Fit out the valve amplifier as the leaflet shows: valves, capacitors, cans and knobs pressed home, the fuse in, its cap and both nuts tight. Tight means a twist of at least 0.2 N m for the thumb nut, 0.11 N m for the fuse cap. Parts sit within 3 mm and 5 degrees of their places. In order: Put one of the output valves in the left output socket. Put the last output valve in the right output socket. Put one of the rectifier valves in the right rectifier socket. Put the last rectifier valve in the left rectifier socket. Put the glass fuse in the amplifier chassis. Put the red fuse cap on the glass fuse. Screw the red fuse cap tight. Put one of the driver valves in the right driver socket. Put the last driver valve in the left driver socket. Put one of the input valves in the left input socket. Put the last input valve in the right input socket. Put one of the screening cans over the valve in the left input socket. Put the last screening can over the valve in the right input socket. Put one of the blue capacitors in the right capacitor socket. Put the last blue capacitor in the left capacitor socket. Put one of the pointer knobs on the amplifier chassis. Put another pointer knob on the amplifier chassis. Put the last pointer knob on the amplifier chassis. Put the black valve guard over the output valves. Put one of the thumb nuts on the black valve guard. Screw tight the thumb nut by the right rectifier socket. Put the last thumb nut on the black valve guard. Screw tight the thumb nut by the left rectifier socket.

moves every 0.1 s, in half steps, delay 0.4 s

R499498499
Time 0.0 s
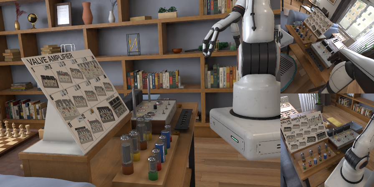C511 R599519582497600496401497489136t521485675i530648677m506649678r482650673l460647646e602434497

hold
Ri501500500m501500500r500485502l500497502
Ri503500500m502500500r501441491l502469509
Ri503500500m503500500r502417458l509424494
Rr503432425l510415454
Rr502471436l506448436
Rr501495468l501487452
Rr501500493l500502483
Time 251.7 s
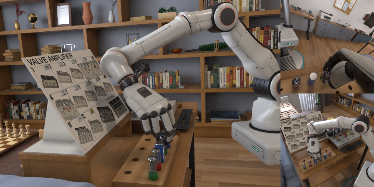C511 R515575461521597512560497420017t521546678i534585679m509585678r486557593l470555585e572482503

Rt503528490i498486495r500500496l501501496
R501496501r500500496
R501492501r499501496l500501497
R501488501r499501496l500501497
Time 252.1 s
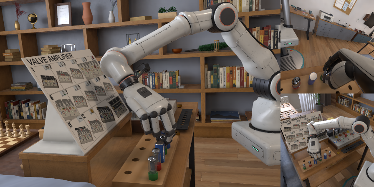C511 R515575461521597512560497420014t521549676i533584678m508584677r486557590l470555581e572482503

R501484501
R501476501500504500500r500501497l500501497
R501460501500510500500
R502442504500520500500
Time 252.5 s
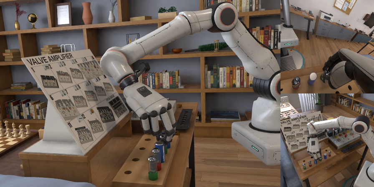C511 R515575461521597512560497420013t521550676i534584678m508584677r486557585l470557577e573482503

R503426508499528501500r499502498l500501499
R505428515499532501500
R507444522499536499500
R507464528499536499500i497486495r500502499
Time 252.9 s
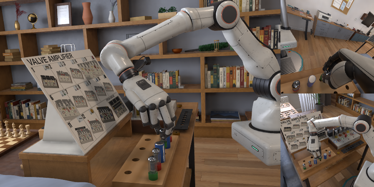C511 R515569460522597512557497418013t521550676i534584678m508584677r486558581l469558573e574480504

R510476531500536500500
R513482533500536500500
R513486536500536500500
R512486535499536501500
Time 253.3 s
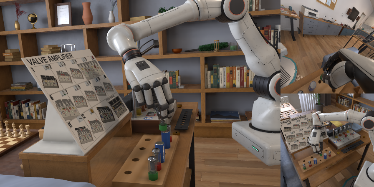C511 R516554463524597505532497405013t521550676i534584678m508584677r485560580l469559572e583473509

R512486535499536501500
R512486535501536501500
R512488535501536501500
R512488535500534500500
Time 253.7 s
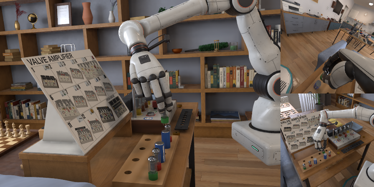C511 R518551469525597498505497400013t521550676i534584678m508584677r486561579l469559572e594467515

R512486538500534500500
R513486536501536501500
R513488533501536501500
R512490535501536501500
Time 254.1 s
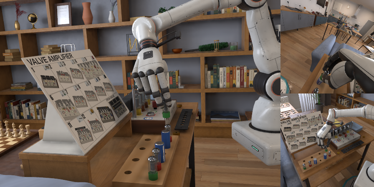C511 R519549475523597492480497402013t521550676i534584678m508584677r486561579l469559572e606463518

R510488536501536501500
R512488538501534501500
R512490538500534500500
R512492538500536500500
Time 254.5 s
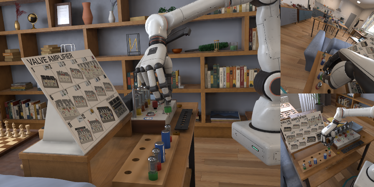C511 R521546483520597485450496413013t521550676i534584678m508584677r486561579l469559572e619460520

R510492539503536500500
R510490539503534500500
R510490539501534501500
R508492539501536501500
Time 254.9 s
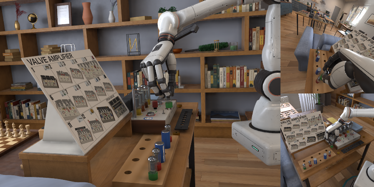C511 R522544490515597480431496428013t521550676i534584678m508584677r486561579l469559572e631460519

R506492544503536500500
R506494544501536499500
R505494545501536499500
R504496547503534500500
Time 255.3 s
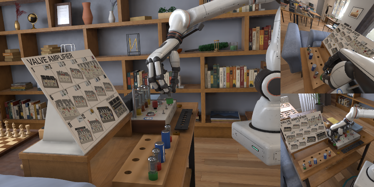C511 R523542498509597476414496450013t521550676i534584678m508584677r486561579l469559572e643461517

R505496551503534500500
R505498551503536500500
R504500552503536500500t503527490i497485494m500487494
R503500554503536500500
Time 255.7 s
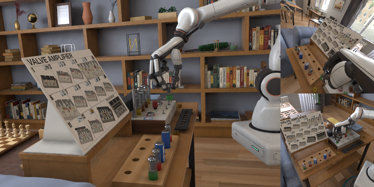C511 R523541508503597474403497477013t521550676i534584678m508584677r486561579l469559572e651462514

R503500554503536500500
R501500552503536500500
R500500554504534498500
R500498557503536497500
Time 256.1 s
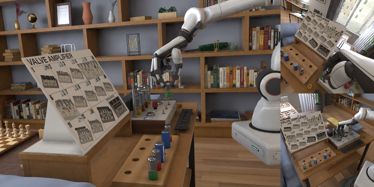C511 R523541521495597475400497508013t521550676i534584678m509584677r486561579l469559572e657464511

R500500557501536499500
R500500554503536500500
R500500554504536498500
R500500554504536498500
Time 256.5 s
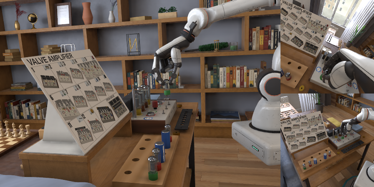C511 R523541534488597477406497535013t521550676i534583677m509584677r486561579l469559572e660466509

R500502557503536500500
R501500555503536500500
R501500555503536497500
R501500555503536497500
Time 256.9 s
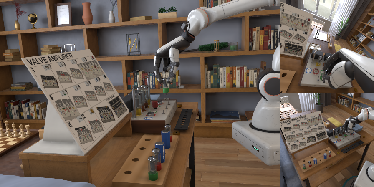C511 R523541545483597480418497557013t521550676i534583677m509584677r486561579l469559572e659465508

R500502557503538497500
R498502555504536498500
R496506555503536497500
R487520556501532499500
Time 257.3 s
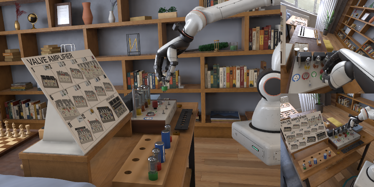C511 R523541560478597486439498580013t521550676i534583677m509584677r486561579l469559572e657464509

R473544556503526500500
R468562550503518497500
R469566534
R478558518
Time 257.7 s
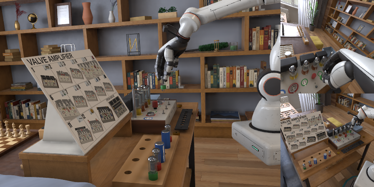C511 R523542572476597492461498592013t521550676i534583677m509584677r486561579l469559572e650462511

R492546506
R500530500
hold
R500502500501500501500
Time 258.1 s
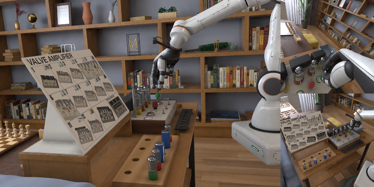C511 R516553582476597495473498596013t521550676i534583677m509584677r486561579l469559572e636460516

hold
hold
R496500496504498496500
R493502493505496491500
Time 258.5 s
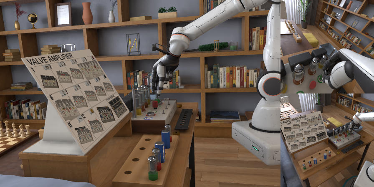C511 R515560583476597496473498596013t521550676i534583677m509584677r486561579l469559572e632460518

R494506495
R499506499
R501504499500500500500
R501504499
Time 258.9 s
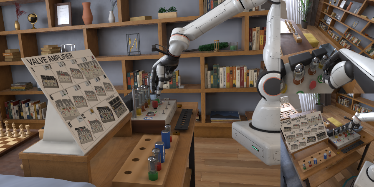C511 R515561583478597498472496596013t521550676i534583677m509584677r486561579l469559572e632460518

R500506500
R500506500
R501506501
R501506499
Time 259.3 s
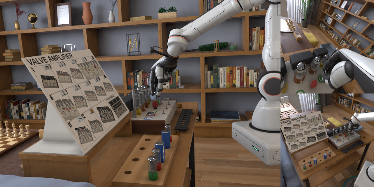C511 R514562582480598498472496596013t521550676i534583677m509584677r486561579l469559572e630459519

R501506499
R501506499
hold
hold
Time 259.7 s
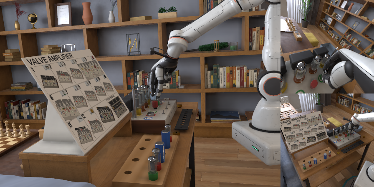C511 R514563583480598498472496596013t521550676i534583677m509584677r486561579l469559572e630459519

R503508500
R503510500
R501512499
R501514499
hold
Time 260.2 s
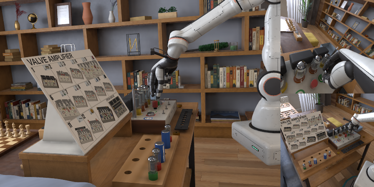C511 R514564582480598498472496596013t521550676i534583677m509584677r486561579l469559572e629459519

hold
hold
hold
Rt504527490
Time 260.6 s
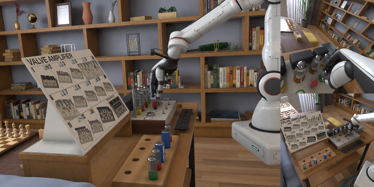C511 R514564582479598498471496596013t521550676i534583677m509584677r486561579l469559572e629459519

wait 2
R503510500
R503514500
R501514499
R501514499
R501518499
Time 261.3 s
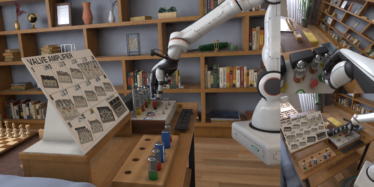C511 R514565582479598498471496596013t521550676i534583677m509584677r486561579l469559572e629459519

hold
R501518499t503528490i497487496m499488495
hold
hold
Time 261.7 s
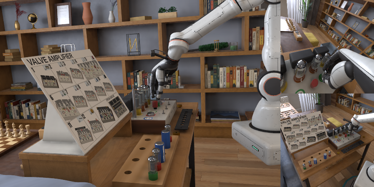C511 R514565582479598498471495596013t522549676i534583677m509584677r486561579l469559572e629459519

R501514501
R501508501
R501502501
R501498501
R501496501
R500494500
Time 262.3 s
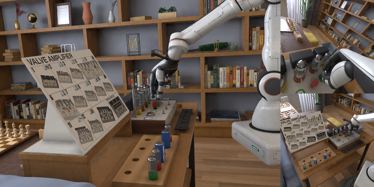C511 R514565582479598498471495596013t521549676i534583678m509584677r486561579l469559572e629459519

hold
R500494500
hold
hold
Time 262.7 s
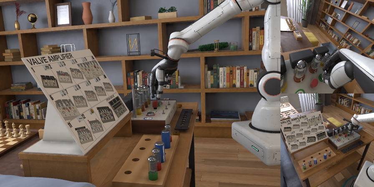C511 R515565582480598498472496596013t521550676i534583678m509584677r486561579l469559572e629460519

R503492500
hold
R500492500
R500492500
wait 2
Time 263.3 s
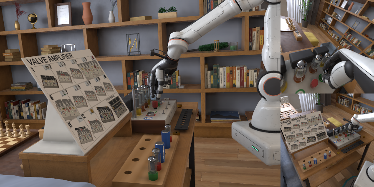C511 R514565582480598498472496596013t521550676i534584678m508584677r486561579l469559572e629460519

R503496500
R503500500
hold
hold
R503504500
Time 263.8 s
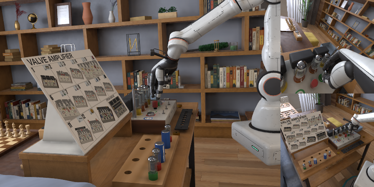C511 R514565582480598498472496596013t521550676i534584678m508584678r486561579l469559572e629459519

R503508500
R503512500
R501514501
R503518500
R503520500
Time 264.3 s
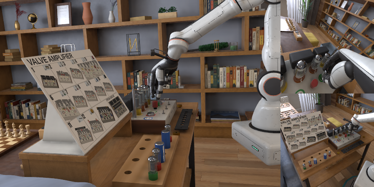C511 R514565583479598498471496596013t521550676i534584678m508584677r486561579l469559572e629459519

R504524501
R504526501
hold
R503526500
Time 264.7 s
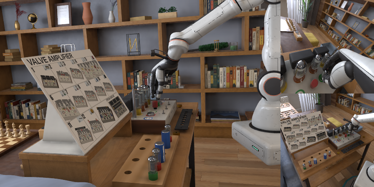C511 R514565583479598498471495596013t521550676i534584678m508584677r486561579l469559572e629459519

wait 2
R503520500
R503514500
R503510500
R503504500
R503502500
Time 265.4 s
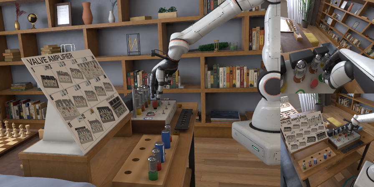C511 R514565583479598498471495596012t521550676i534583678m508584677r486561579l469559572e629459519

R500498500
R500496500
R501494499
R503494500
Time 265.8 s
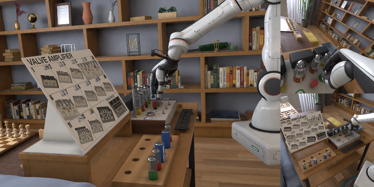C511 R515565583479598498471496596013t521550676i534584678m508584677r486561579l469559572e629460519

hold
hold
R500496500t502521493i498490497m500490496
Rt501507498i499497499m500497499
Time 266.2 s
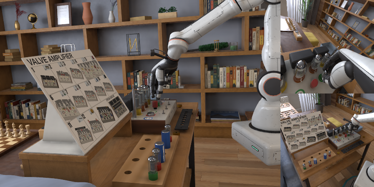C511 R515565582480598498472496596013t521550676i534584678m508584677r486561579l469559572e629460519

Rt500499500i500501500m500501500
Rt500499500i500501500m500501500
Rt500499500i500501500m500502500
Rt500498500i500502500m500502500
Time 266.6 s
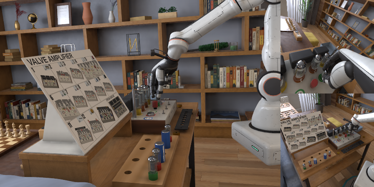C511 R515565583480598498472496596013t521550676i534584678m509584678r486561579l469559572e629459519

Rt500495499i500505499m500505499r500499502l500499502
Rt500495500i499505500m500505500
Rm500503500r500497508l501497507
Rr500498505l501499504
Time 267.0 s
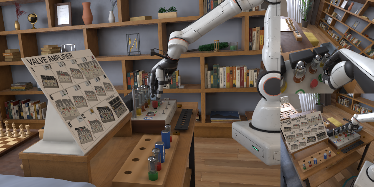C511 R514564583480598498472496596018t521547677i535586678m509587678r486561579l469559572e629459519

R501502499r500496506l501498507
R503502497i500499500r500498505l501499506
Rr500498504
Rr500500503
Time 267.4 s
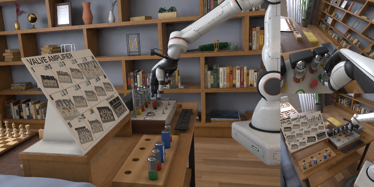C511 R514564583480598498472496596028t521542676i534591678m509592678r486559583l469558576e629459519

R500500500r500501502l500500501
Rr500501502
R501488501r500501502
R503468500500502500500
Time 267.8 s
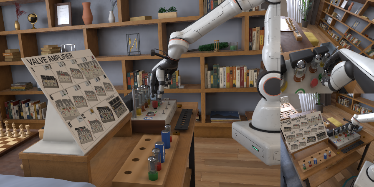C511 R515565582480598498472496596028t521542676i534591678m509592678r486556591l470556584e629459519

R508446491500506500500
R515428478500506497500
R522428458500504497500t501499500i500501500
R534450433500500494500
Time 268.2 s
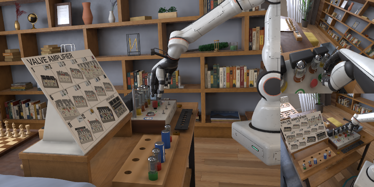C511 R515564582480598498472496596028t521542676i534591678m509592678r486557593l469556584e630459519

R537466418500496494500i500501500m500501500
R535472411498494493500t500499500
R527478408498492493500
R515486406498490493500
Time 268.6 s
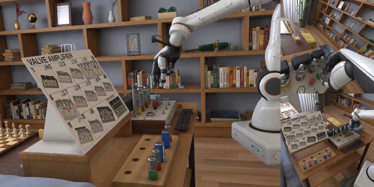C511 R519549576480598500475496597029t521542677i534591678m509592678r486557594l470556584e638460516

R504496404498490493500
R493504404498488493500
R483508403497488494500
R479510405496488496500
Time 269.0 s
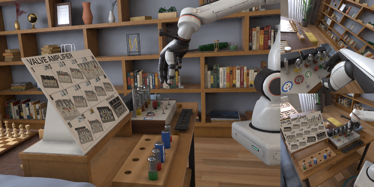C511 R525544559483599500472495596030t521541677i534592678m509593678r486557594l470556584e651462517

R478510402498486496500
R479510405498486496500
R480510403497488497500
R481510402497488497500
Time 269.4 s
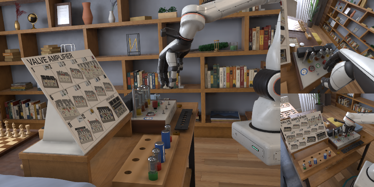C511 R524544535487599500464495593031t521540677i534592678m509593678r486557594l470556584e650462522

R481510402497488497500
R480510403497488497500
R481508405497486497500
R481508402498486496500
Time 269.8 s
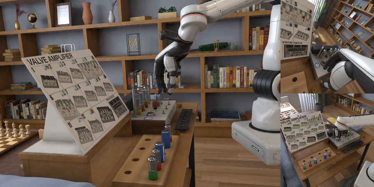C511 R519546516489599500456495590031t521540677i534592678m509593678r486557594l470556584e640460523

R481508402500488497500
R480510403499488499500
R481510405497488497500
R481510405497488497500
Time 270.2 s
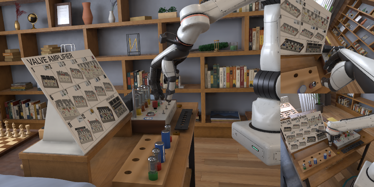C511 R515548491491600500447496585031t521540677i534592678m509593678r486557594l470556584e629459519

R481510405499486499500
R483514403499486499500
R481518405499486499500
R479524405499486499500
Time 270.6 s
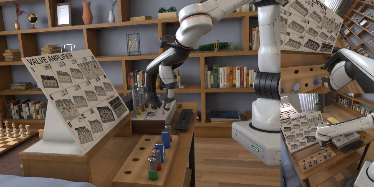C511 R510550470494600500440496580031t521540677i534592678m509593678r486557594l470556584e618461510

R477530409497486500500
R478538415499486501500
R479540422499486501500
R481538432496488502500
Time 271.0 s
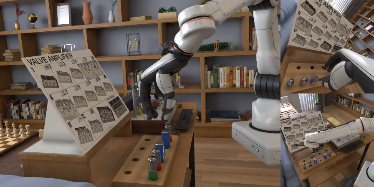C511 R507553451495600501433496574031t521540677i534592678m509593678r486557594l470556584e608464499

R485532446496490502500
R490522461496492502500
R495514476
R500504492499498501500
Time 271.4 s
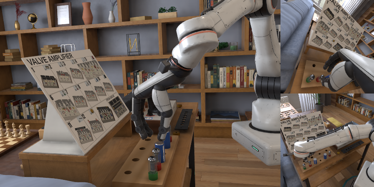C511 R501562429496600501425496566031t521540677i534592678m509593678r486557594l470556584e600471487

hold
hold
hold
hold
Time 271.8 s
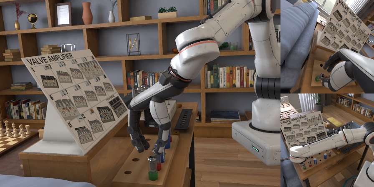C511 R499566422495600500423497563031t521540677i534592678m509593678r486557594l470556584e596475481

hold
R500496503
hold
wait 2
R503504503
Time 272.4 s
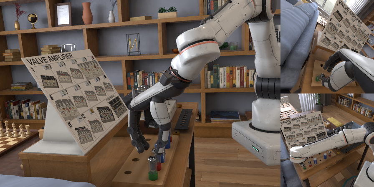C511 R499566421495600500422496563031t521540677i534592678m509593678r486557594l470556584e596475481

R504510504
R506518503
R506524503
R503528503
R503526503
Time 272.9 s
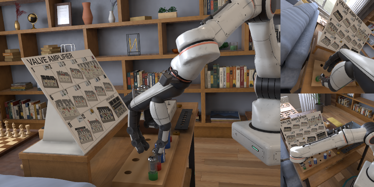C511 R499567422495600500422496563031t521540677i534592678m509593678r486557594l470556584e596475481

R501518501
R501510501
hold
R503500503
